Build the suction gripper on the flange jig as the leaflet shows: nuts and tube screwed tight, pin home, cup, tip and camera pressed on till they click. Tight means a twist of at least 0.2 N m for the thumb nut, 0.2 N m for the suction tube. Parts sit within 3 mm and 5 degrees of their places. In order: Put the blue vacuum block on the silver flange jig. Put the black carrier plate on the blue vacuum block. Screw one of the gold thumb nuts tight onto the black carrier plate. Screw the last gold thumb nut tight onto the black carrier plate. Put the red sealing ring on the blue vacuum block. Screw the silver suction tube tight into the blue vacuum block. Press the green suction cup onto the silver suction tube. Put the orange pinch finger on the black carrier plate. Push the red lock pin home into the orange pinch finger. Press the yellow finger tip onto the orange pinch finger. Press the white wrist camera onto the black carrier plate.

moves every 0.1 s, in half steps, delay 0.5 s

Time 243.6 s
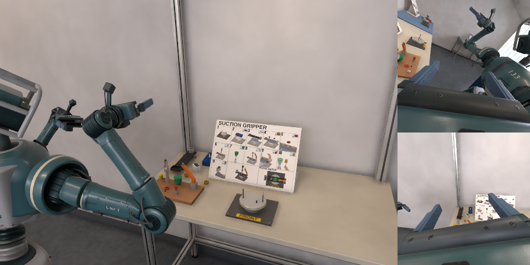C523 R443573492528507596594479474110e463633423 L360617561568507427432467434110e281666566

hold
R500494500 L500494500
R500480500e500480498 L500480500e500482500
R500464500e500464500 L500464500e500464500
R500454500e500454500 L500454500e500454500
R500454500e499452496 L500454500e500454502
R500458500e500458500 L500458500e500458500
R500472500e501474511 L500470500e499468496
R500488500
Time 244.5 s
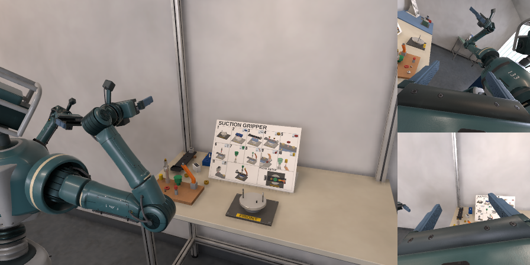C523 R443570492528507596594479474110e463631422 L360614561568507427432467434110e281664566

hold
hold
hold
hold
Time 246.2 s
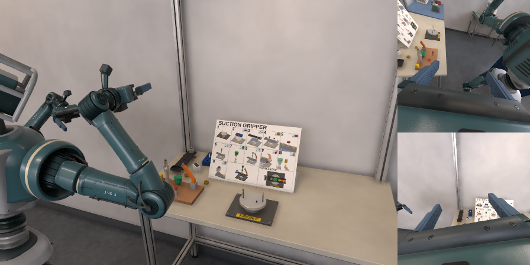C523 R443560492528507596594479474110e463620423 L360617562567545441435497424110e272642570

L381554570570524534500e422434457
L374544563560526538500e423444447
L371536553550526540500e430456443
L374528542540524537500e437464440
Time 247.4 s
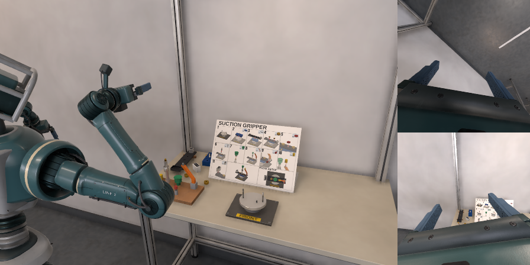C523 R443560492528507596594479474110e463620423 L299650592507595529401511489110e227606548

L500500500
hold
hold
B500499500
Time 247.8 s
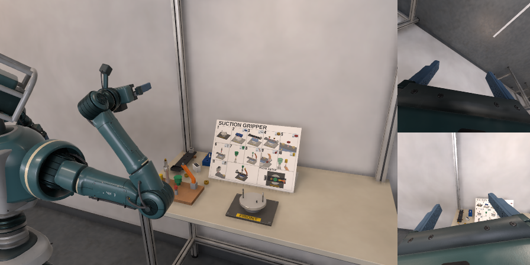C523 R443560492528507596594479474110e463620423 L289651592499594534400500496110e223605540

B501497499
B503493497
B504488494
L502500500 B506484493
B507481491
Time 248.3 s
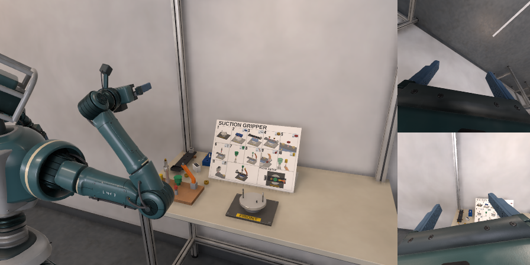C523 R443560492528507596594479474110e463620422 L289652592499594534400500497110e222606540

B508477490
B509474488
B511471487
B512468486
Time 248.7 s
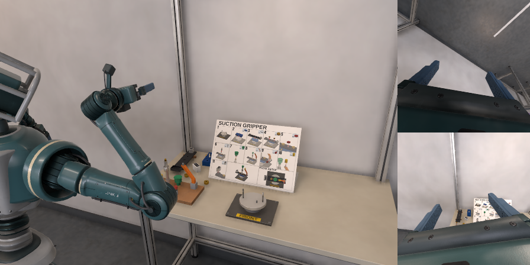C523 R447560490529507595594479472110e465620421 L294652592499594534400500498110e226606540

B512465485
B512464484
B513463483
B514462483
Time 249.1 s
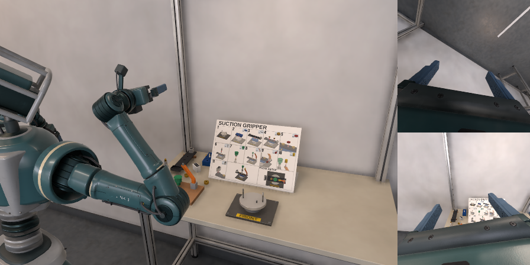C523 R458560484532507594593479470110e474620415 L308652591500594534400500501110e238606541

B514460483
B514460482
B514461482
B513462483
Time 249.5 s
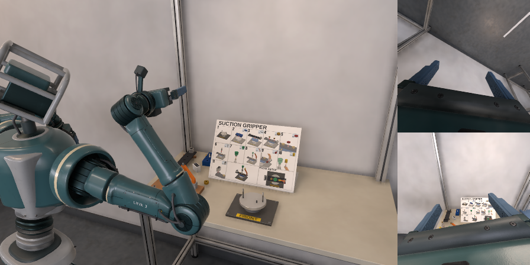C523 R475560475537507593592479465110e486620405 L330652588502594534400500506110e257606542

B513463484
B512465484
B512467485
B511469486
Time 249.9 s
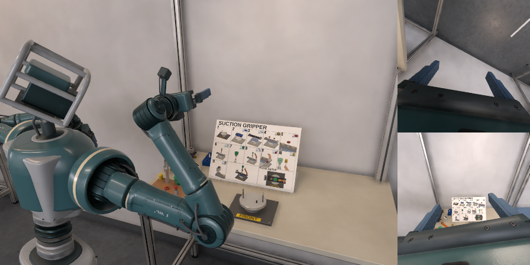C523 R493560464542507591590479461110e500620394 L354652585504594534401500511110e278606543

B510471488
B509475489
B508479490
B507482492
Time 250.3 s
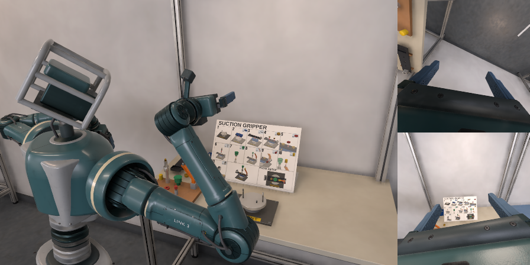C523 R509560453546507589588479456110e513620382 L376652580505594533401500516110e299606542

B505486494
B503490495
B502494497
B503497498
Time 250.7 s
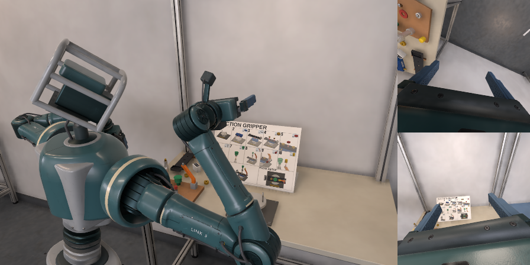C523 R520560444549507587586480453110e523620373 L392651576506594533402500519110e314606540

B509497496
B521493491
B535488486
B546484481
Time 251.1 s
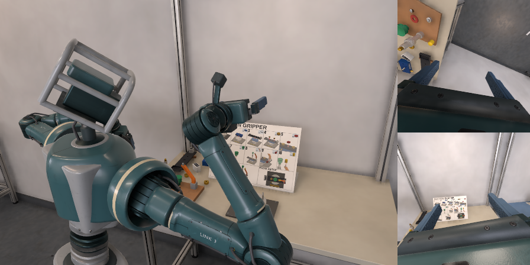C523 R526560440550507586585479452110e527620368 L400651574507594533402500521110e322606539

B554482477
B558480475
B559480474
B556481475
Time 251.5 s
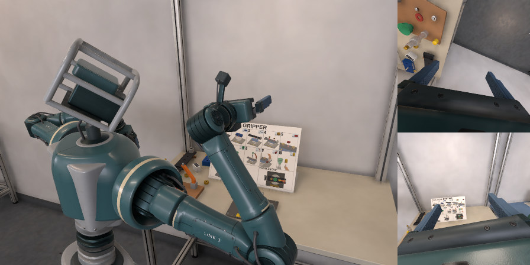C523 R530559440552506585584479450110e531620368 L407651577508594533403500523110e328606542

B550483478
B541486483
B530490487
B517494492
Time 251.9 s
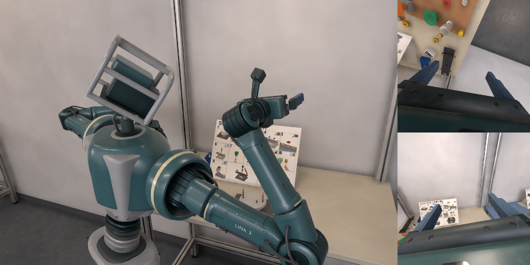C523 R553560443558507581581479444110e546620370 L439652587510594532404500529110e356606557

hold
hold
hold
hold
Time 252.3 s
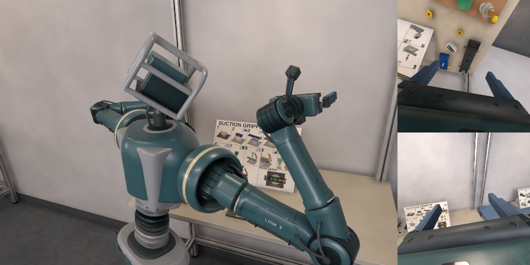C523 R573560444563507578577480440110e562620372 L468652595512594532406500535110e384606571

hold
hold
hold
hold
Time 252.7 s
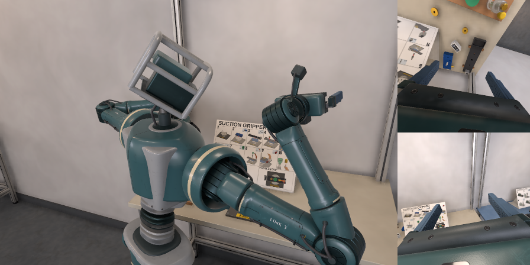C523 R574559443563507577577479439110e566620372 L471651595512594532407500536110e390606573

R501502502
R502506507498498501500
R503510513495498503500e500494500
R506512518493496504500e503492503
R507516522490496506500e505490503
R510522525488496507500e502488500
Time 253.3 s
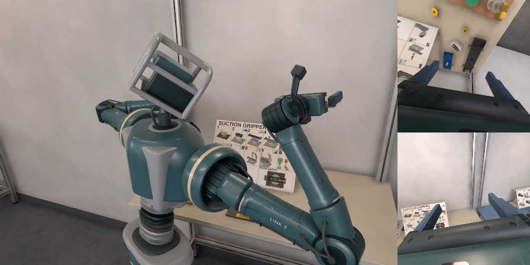C523 R575560443563507577577479439110e566620372 L471652595512594532407500536110e390606573

R511528530485496509500e504488501
R512534532485494511500e505488505
R512538534482494512500e504486501
R514542535482494512500e502486500
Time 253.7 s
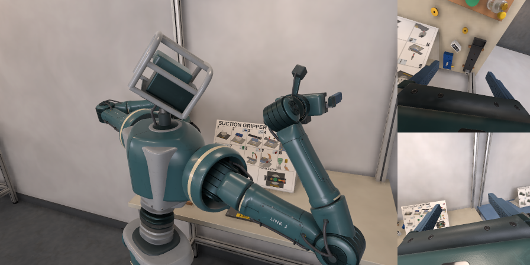C523 R575561446562510578578479441110e566620372 L471652595512594532407500536110e390606573

R514546535480494513500e505486503
R514554535480494515500e505486505
R515558531478496515500e500482498
R513562528478496515500e500484498
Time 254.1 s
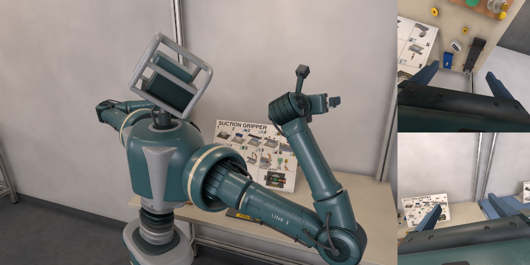C523 R578567452558522578581478446110e567617372 L471652595512594532407500536110e390606573

R515564522477498517500e500482498
R516570519477498517500e500486500
R515572514477498517500e498488493
R514574510479500519500e498488493
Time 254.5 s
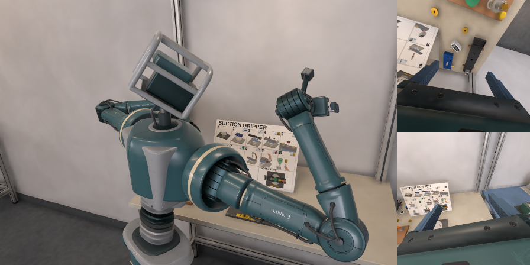C523 R581577460552539576585479452110e568614373 L471651595512594532407500536110e390605573

R514572503479502519500e497486495
R513572499479502517500e497488495 Le500494498
R510572494479502517500e495490495 Le500500500
R508570492481502518500e495492495 Le500506500
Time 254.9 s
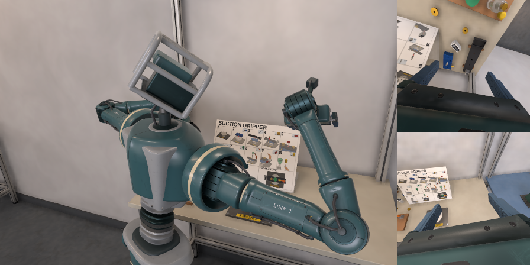C523 R584591465545557569589482458110e568611372 L471652595512594532407500536110e390606573

R507566489483504516500e495494495 Le500506500
R506562485483504516500e495494495 Le500506500
R504558485484504514500e495496495 Le500506500
R504552485486504513500e495496495 Le500506500
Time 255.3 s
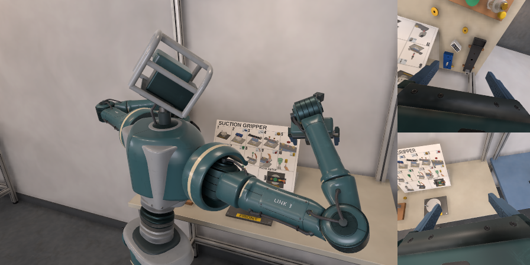C523 R587607466536573558591487460110e567608371 L471651596512594532407500536110e390605573

R502546484489504512500e495498495
R502540484491502512500e497498495 Le500502500
R501534488491502510500
R501526490494502507500
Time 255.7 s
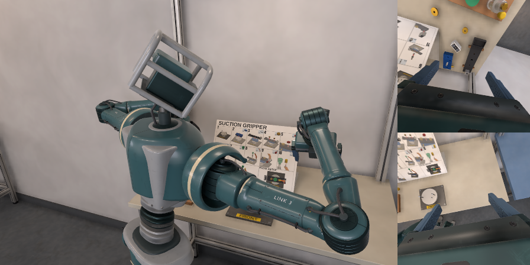C523 R589621464528584547591493459110e566606370 L471652595512594532407500536110e390606573

R498520491495502505500
R500512494
hold
hold
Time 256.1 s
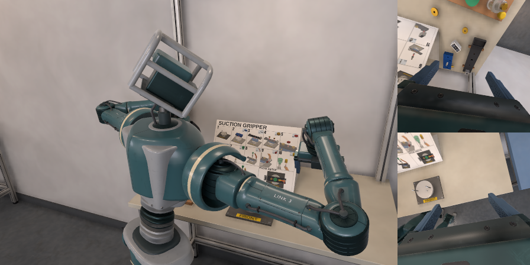C523 R589632461520590539590498457110e565606369 L471652595512594531407500536110e390607573

R500500500 L503502503500500500464
L513512520495504503500
L529524540490506506500
L544540563485508509500
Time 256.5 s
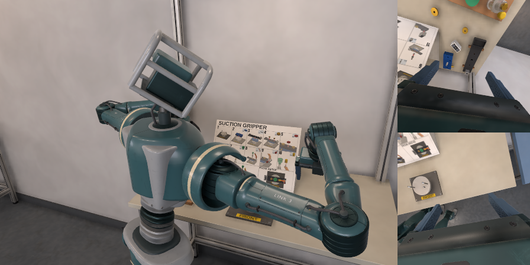C523 R589636459517592535590500456110e565606369 L471652595512594532407500536110e390607573

L555552576483510510500
L558560581481508510500
L558566581479504509500
L554572578482500508500
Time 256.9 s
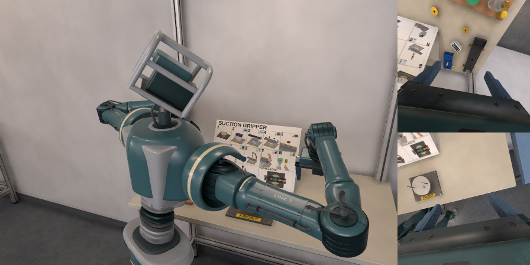C523 R589636459517592535590500456110e565606369 L472652597512595530407500537097e392607574

L553576576484496506500
L545576565484492504500e600522520
L538574551489490503500e590520511
L531562524495494503500e567522505
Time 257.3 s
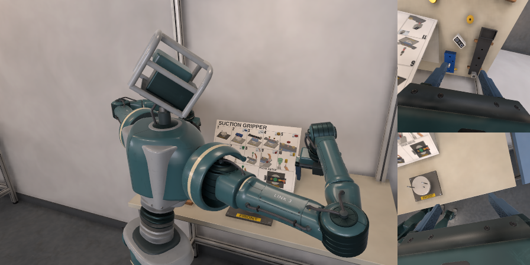C523 R589636459517592535590500456110e565606369 L483663612507598517410499543074e407606584

L526546503
L514524495
hold
hold
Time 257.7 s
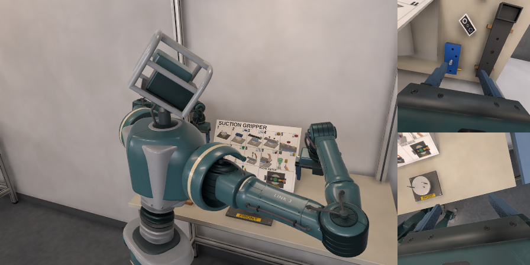C523 R590636459518592535590500456110e565606369 L494678628502600503409500541074e429610590

L500500498
hold
L500500500
hold
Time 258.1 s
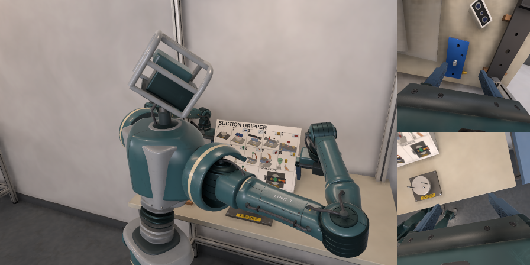C523 R590636459517592535590500456110e565606369 L499688630500600500408500538074e439614591

hold
hold
L512518495
L523538490
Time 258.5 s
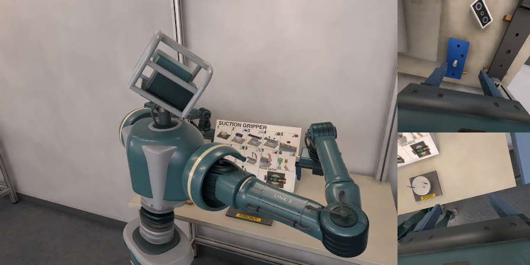C523 R590636459517592535590500456110e565606369 L499688630500600501408500538074e438614591

L528552487
L521554491500498498500
L512546495
L503536497
L500520500
hold
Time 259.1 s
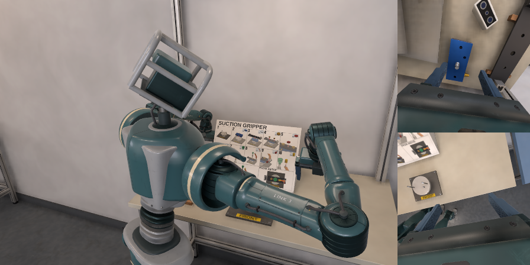C523 R589636459517592535590500456110e565606369 L502692629500600501408500538074e441616590

hold
L500500500500500500460
L500500500500500500460
L500500500500500500460
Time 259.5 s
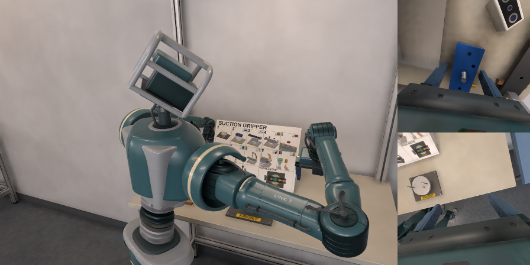C523 R589636459517592535590500456110e565606369 L504702628501600501407501537074e445620590

L500500500500500500460
L500500500500500500460
L500500500500500500490
L500500500500500500490
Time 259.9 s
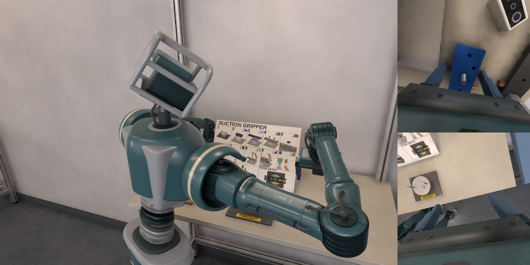C523 R589636459517592535590500456110e565606369 L504703628501600501407501537071e446621589

L500500500500500500490
hold
hold
hold
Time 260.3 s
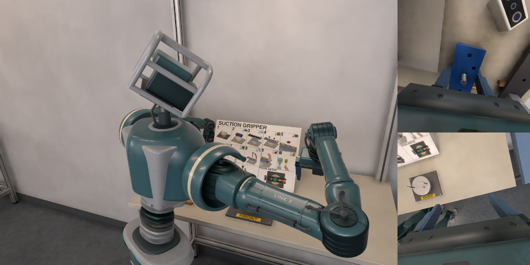C523 R590636459517592535590500456110e565606369 L505703628501600501407501537049e446621589

hold
L491482504
L482464508
L477452510
L474448504
L470442488
L464436472
L458432454500498500500
L458428440498496500500
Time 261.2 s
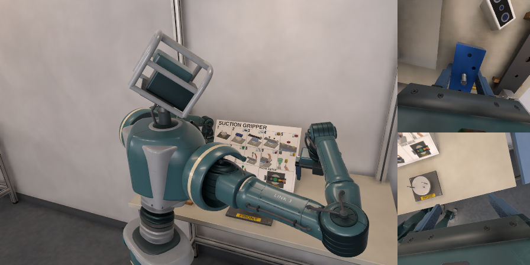C523 R590636459517592535590500456110e565606369 L502699629501600501407501537049e443619590

L461428426498492501500
L464432414498488501500
L471436406498484500500
L476440399498482500500
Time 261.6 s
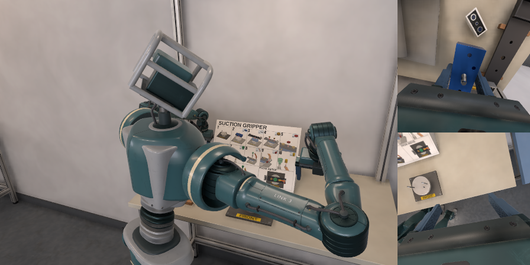C523 R590636459517592535590500456110e565606369 L495686625501600501407501537049e432614590

L489448392500478502500
L502456387500472502500
L521466386498468500500e518490509
L537474388498464500500e544488515
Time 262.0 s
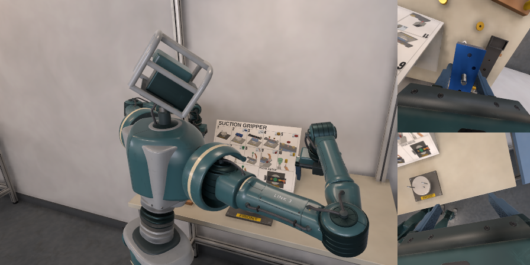C523 R590636459517592535590500456110e565606369 L487672609501600501405501531049e417608588

Re499496498 L551482391498462500500e571488522
L559490393498462500500e592492522
L566498397498462500500e611494518
L571502403498460500500e619494512
